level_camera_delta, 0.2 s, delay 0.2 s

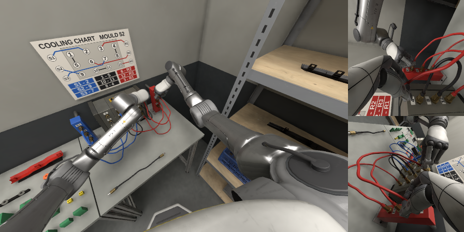R -103 524 677, -25 92 31, -82 -3 -57, 0, tips 18 39 123, 20 60 124, 7 49 68, -11 46 60. L -200 470 584, -32 69 64, -77 20 -60, 0, tips 18 -40 123, 19 -62 124, 7 -49 68, -11 -47 61. Base. Camera 712, 0 73 69, 100 0 0

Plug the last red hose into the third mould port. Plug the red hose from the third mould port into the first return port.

R499499501t500506498i500494498m500500500r500500501 L500500500t501492497i501507497m500500500r500500500 B500500500
